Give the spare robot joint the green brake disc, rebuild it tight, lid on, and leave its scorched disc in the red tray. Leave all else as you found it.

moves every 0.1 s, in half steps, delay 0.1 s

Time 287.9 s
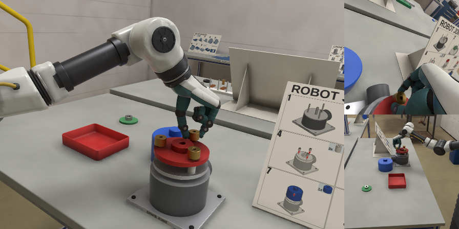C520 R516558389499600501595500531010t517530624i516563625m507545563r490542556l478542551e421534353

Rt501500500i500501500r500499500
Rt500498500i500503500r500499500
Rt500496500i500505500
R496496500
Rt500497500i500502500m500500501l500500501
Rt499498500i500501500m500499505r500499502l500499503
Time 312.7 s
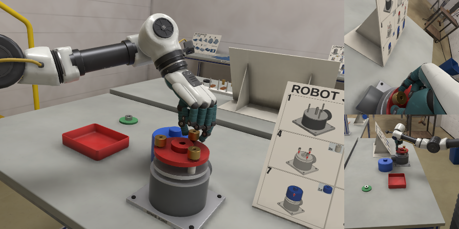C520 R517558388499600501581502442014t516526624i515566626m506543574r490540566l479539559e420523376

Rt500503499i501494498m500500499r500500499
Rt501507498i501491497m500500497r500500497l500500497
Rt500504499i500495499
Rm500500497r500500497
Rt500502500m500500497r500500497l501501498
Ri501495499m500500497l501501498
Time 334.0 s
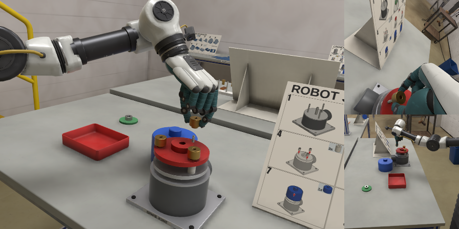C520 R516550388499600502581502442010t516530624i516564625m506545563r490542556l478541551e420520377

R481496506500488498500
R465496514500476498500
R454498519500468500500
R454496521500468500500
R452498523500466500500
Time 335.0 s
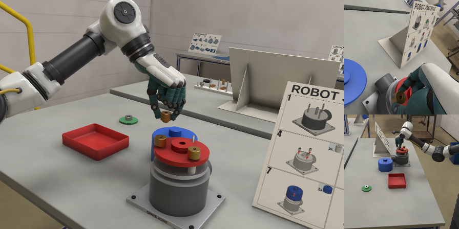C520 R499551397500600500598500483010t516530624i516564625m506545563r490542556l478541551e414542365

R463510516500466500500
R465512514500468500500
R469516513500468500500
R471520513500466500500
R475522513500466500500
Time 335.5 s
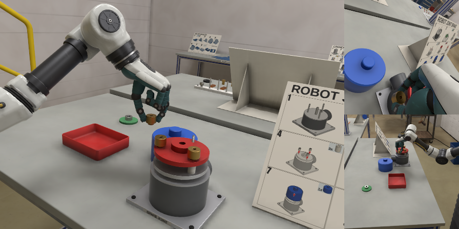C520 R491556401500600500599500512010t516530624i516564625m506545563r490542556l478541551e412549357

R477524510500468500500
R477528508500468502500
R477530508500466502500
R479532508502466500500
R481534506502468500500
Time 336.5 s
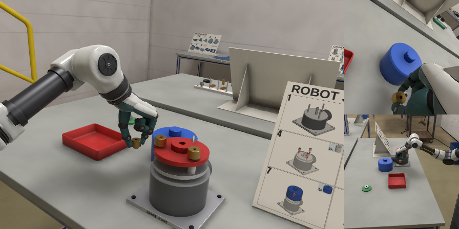C520 R482575405500600499580501560009t516530624i516564625m506545563r490542556l478541551e408555340

R492562501
R496550498
R496540496
R498522498
hold
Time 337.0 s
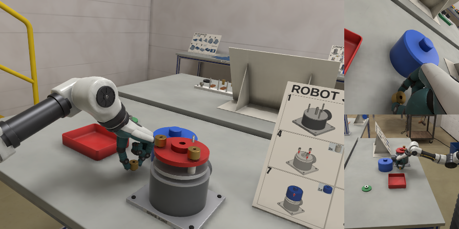C520 R481590405500600500580501560009t516530624i516564625m506545563r490542556l478541551e403560340

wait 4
R498494500
hold
hold
R498496500
hold
hold
hold
R496498500
R496500500
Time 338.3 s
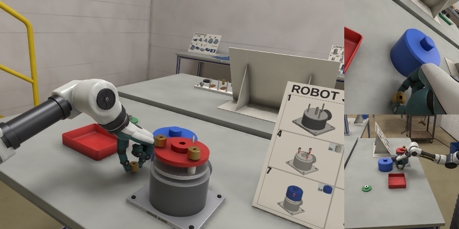C520 R482590405500600499580501560009t516530624i516564625m506545563r490542556l478541551e402560340

R496502500
R498502498
R498502498
R498500498
R498500500
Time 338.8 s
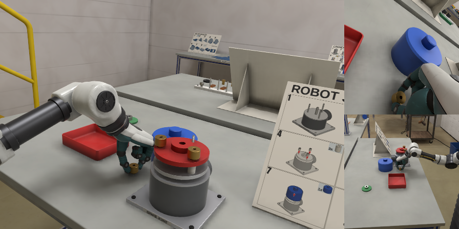C520 R482591405500600500580501560009t516530624i516564625m506545563r490542556l478541551e402561340

hold
R498496500
hold
hold
R496496500
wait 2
Rt500508498i501492498r500501499
Rt500503499i500497499
Rt500499500i500501500r500499500
Rt500497500i500503500r500499500
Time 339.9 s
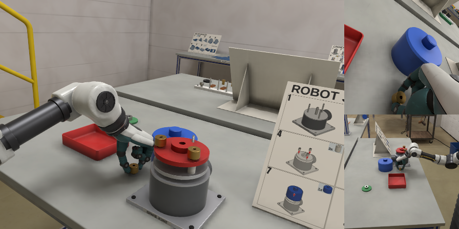C520 R482591405500600500580501560010t516530624i515565625m506545563r490542556l478541551e402561340

Rt500495500i500505500
Rt500492500i500507500m500499505r500499504l500498502
R498496500i500505500m500498507r500499503l500498505
Rm500498507r500499507l500499504
Rm500500506l501500503
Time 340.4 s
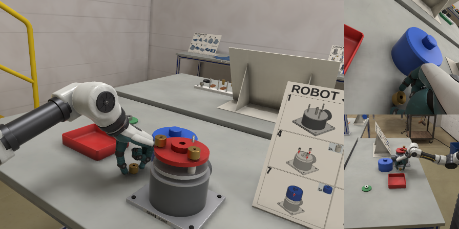C520 R482592405500600500580501560021t516522624i515572625m506543568r490540559l478539554e402561340

Rm500500505
Rr500500502l500500502
Rr500500502
Rr500500502l500500502
hold
Rl500500502
Rl500500501
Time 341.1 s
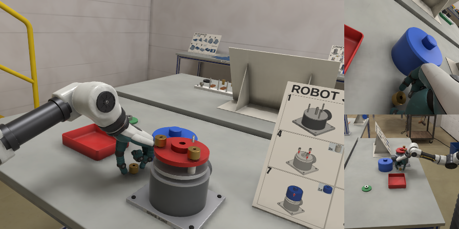C520 R482592405500600500580501560022t515521624i515572625m506543574r490540566l478539559e402561340

R498490498
R498476496
R498462496
R500456498
R500464498
hold
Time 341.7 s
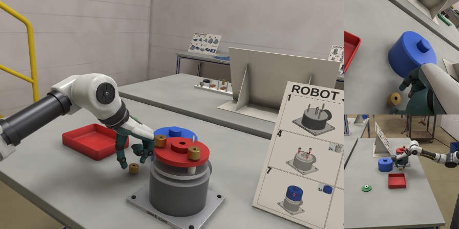C520 R482586405500600499580500560022t516521624i515572625m506543574r490540566l478539559e404559339

R498490498
hold
hold
R496474498
R495450494
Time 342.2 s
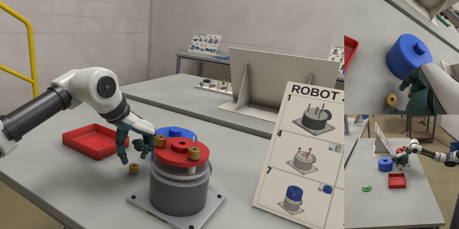C520 R482584404500600500580501560022t515521624i515572625m506543574r490540566l478539559e404558339

R497428490
R499424486
R501418486
R505414485
R508416481
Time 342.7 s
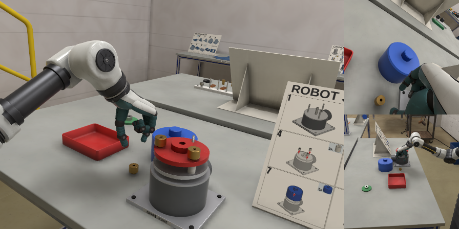C520 R482569402500600500580500560022t516521624i515572625m506543574r490540566l478539559e410552336

R515420472
R524436459500502500500
R535452446502504500500
R538472436502506500500
R537482432
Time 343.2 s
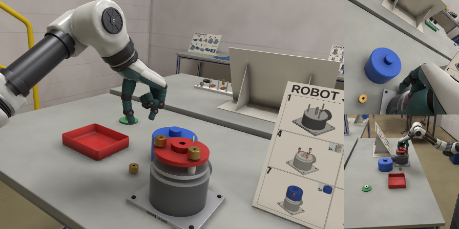C520 R488552394500600500581500559022t516521624i515572625m506543574r490540566l478539559e417541329

R538488438500504500500
R537490448500504500500
R523506469
R511518485
R500518496
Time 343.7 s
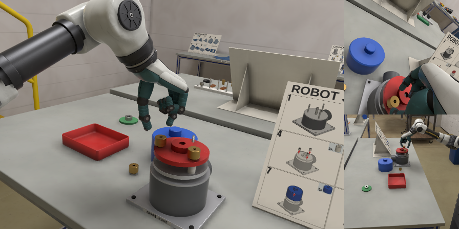C520 R497551380499600500583500556022t516521624i515572625m506543574r490540566l478539559e418531318

hold
hold
hold
R498502500500498500500t500502500i500499500
R500508502500496500500t500506499i500495499m500500498r500500499l501500499
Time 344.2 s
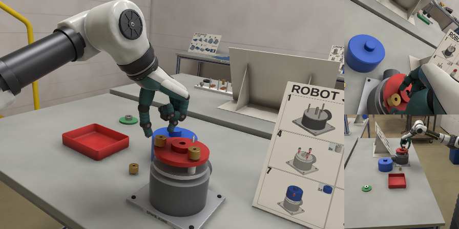C520 R497553380500600500583500556022t516521624i515572625m506543574r490540566l478539559e418531317

R500512502500496500500t500501500i500499500m500501500r500501500l501500500
R498510502500496498500t500505500i500496500m500500499r500500499l500500499
R498510500500494498500t500499501i500501501m500500501r500500501l500500501
R496510500t500504499i500496499m500500499r500500499l500500499
R498510500500496500500t499498500i499501500m500500501r500500501l500500501
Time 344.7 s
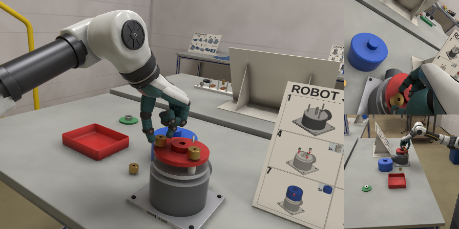C520 R498557380500600500580500560017t516525624i516570625m507543573r490540566l479539559e417532317

R498510502500496500500
hold
hold
hold
R496496498
hold
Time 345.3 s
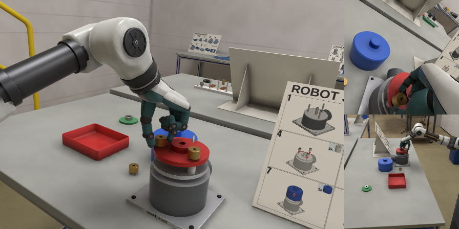C520 R498559380500600500579500561018t515524624i515570625m507543574r490540566l478539560e417533318

R498496498
hold
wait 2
Rt500504500i500496500
hold
Rt500504500i500496500
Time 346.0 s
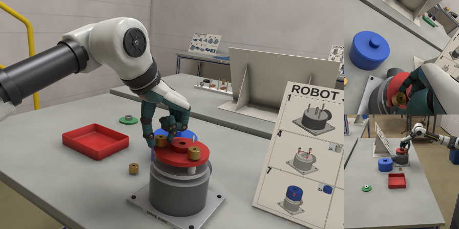C520 R498559380500600500579500561016t515525624i515569625m507543574r490540566l478539560e417533317

hold
Rt500506499i501495499m500500498r500500498l500500498
Rt500507498i501493498m500500497r500500497l501500497
Rt501508498i501493498m500500497r500500497
Rm500500497r500500497l501501497
Rm500500497r500500497
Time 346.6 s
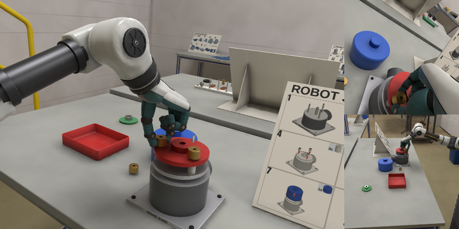C520 R498559380500600500579500561010t515529624i515563624m507543571r490540563l479539557e417533317

Rm500500497r500500497l500500498
Rm500500497r500500497l500500498
Rm500500497l500500498
Rm500500497r500501497l500501498
hold
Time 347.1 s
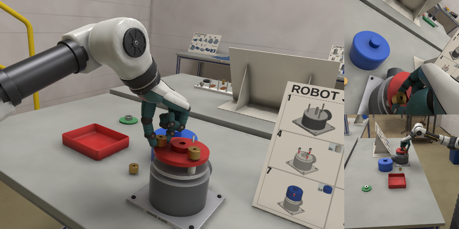C520 R498559380500600500579500561010t515529624i515563624m507543566r490540559l479540553e417533317

Rm500501498l500501498
Rr500501499
hold
Rt500509498i501493499m500501499r499501499
Rt501516495i502487496r499501500
Rt502520494i503483494
Rt502521494i503482494r500501499
R498496500500496500500
R496496500500482500500
R498496500500466500500
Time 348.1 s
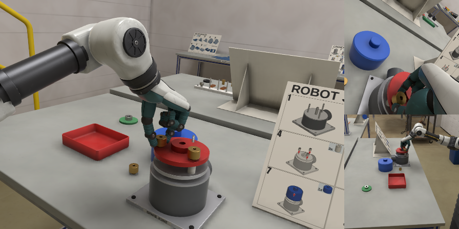C520 R498559380500600500578500562009t515530624i516562625m507545563r490543556l478541551e417533317

R498496500500458500500t501520493
R498496500500454500500
R498496502500454500500
R496496502500454500500t495519493i503481493
R494496503500454500500
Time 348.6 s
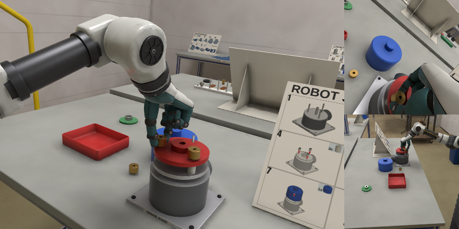C520 R498559379500600500554500584009t521530624i515563625m507545563r490543556l478541551e419531320

R496498500500456500500
R500496498500456498500t493519493
R502496498500456498500
R504496498498454498500
R504496498498454500500t489518494
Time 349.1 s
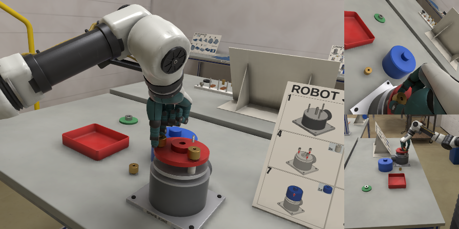C520 R497559380500600500518500598007t522531624i515562625m507545563r490543556l478541551e423529331

R502496498498458500500
R500496498500460500500t486518494
R496496500498470498500
R494496501498484498500i504480492
hold
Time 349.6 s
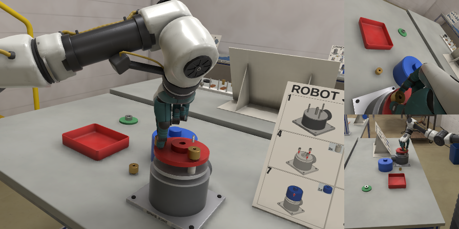C520 R498559380500600501484499599009t520530624i515562625m507545563r490543556l478541551e427517349

hold
R494496499500500500500t488520493
hold
hold
Rt498517494
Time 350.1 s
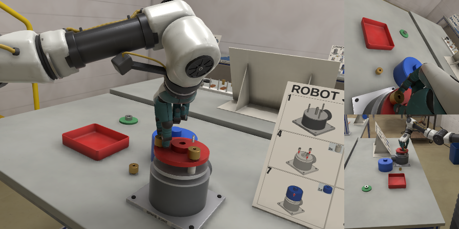C520 R498559380501600501483499598005t508533623i517561624m507545563r490543556l478541551e428516350

Rt509512496i501487495
Ri501489496
hold
R487496491t510508498i502488496
Rt510506499i502489496
Rt509497502i500498499m500500502r500499503l500500502
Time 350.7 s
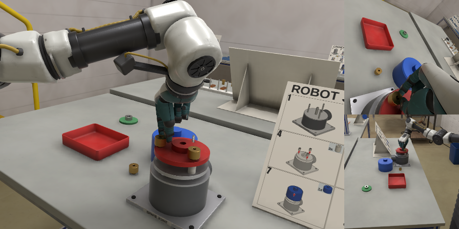C520 R499559381501600501482499598000t507545619i517554623m507545563r490543556l479541551e428516350

Rt509485504i499510502m499499507r500499504l500499503
Rt508479504i498516502r500498508l501498507
Rt509480504i498516502m499500506l500499505
Rt508486502i499509501m500500506r500499505l500499505
Rt502496500m500499504r500500503
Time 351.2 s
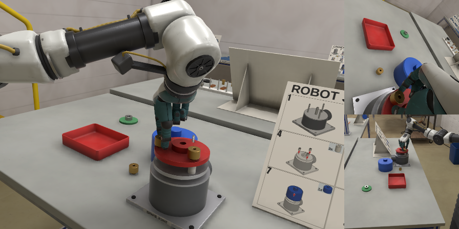C520 R498559379500600501482499598018t515524624i515570625m506544570r490540564l479540557e427516349

Rt500501500
Ri500499500m500500501r500500501
hold
R494496497500506500500
R494496497498520500500
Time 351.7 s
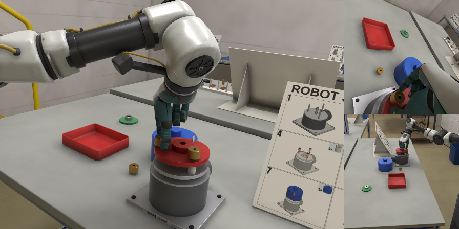C520 R498559380500600500483500598019t516523624i515571626m506544574r490540566l479539559e427516350

R494496497498534498500
R492496499500540498500
R492494499502542500500
R494494501502550500500
R496496500500566500500
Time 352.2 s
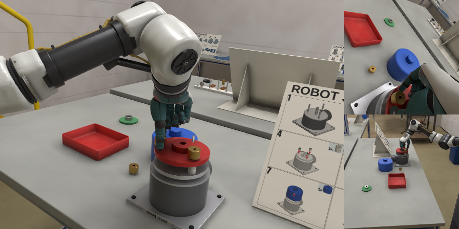C520 R498559380500600499513501599019t516523624i515570626m506544574r490540566l479539559e424527336

R496496500502580500500
R496496500502586500500
R496494500502586500500
R496496500502562500500
R498496500502530500500
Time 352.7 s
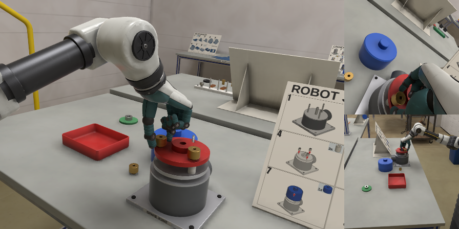C520 R498559380500600499572500569019t516523624i515570626m506544574r490540566l479539559e418532318

hold
hold
hold
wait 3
R496498498
hold
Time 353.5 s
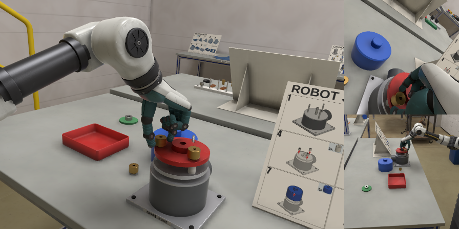C520 R498559380500600500576500564019t516523624i515570626m506544574r490540566l479539559e417532318

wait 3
R496496500
hold
R496496500
hold
hold
Rt499505500i500494500
hold
hold
Rt500503499i500496499
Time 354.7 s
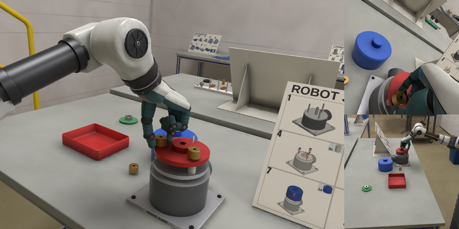C520 R498559380500600500576500564014t515526624i515566626m506544574r490540566l479539559e417532317

Rt501507498i501492498m500500498r500500498l500500499
Rt501511497i502488497m500500497r500500497l500500497
Rm500500497l501500497
Rt501510498m500500497r500500497
Rm500500497r500500497l501501498
Rm500500497l500500498
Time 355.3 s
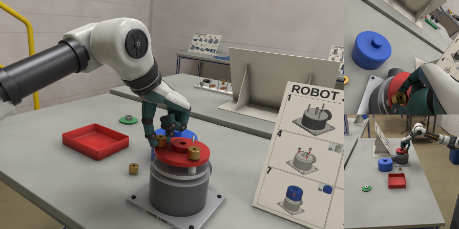C520 R498559380500600500577500564009t515529624i515563625m506544570r490540562l479539556e417532317

Rt500508498i501492498m500500497r500500497l500500498
Rt500505499i501494499m500500497l500500498
Rt500504499i500496499m500500497r500501498
R496496500t500506499i501493498m500500499l500501499
Rt502518494i503482493r500501500l500501500
Rt504531488i506470486
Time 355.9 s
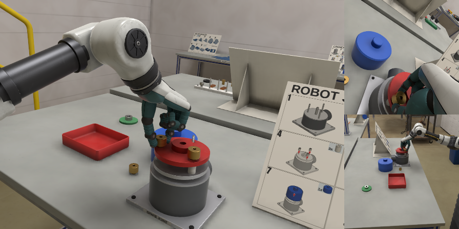C520 R498559380500600500577500564009t515530624i515563625m506544566r490541559l479541553e417532317

Rt504536483i507465481m500501499r500501499l500501499
Rt504536483m500501498r500501498
Rt504537483i507465482l500501498
Rt504536483i507464481m500500498r500501498
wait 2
R496494500500488500500
R496494500500478500500
R496496502500472500500
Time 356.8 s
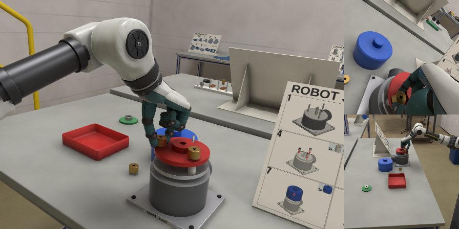C520 R498559380500600500574500568008t516531624i515562625m506545563r490543556l479542551e417532317

R496496502500474500500
R494496503500482500500
hold
Rt499536483
hold
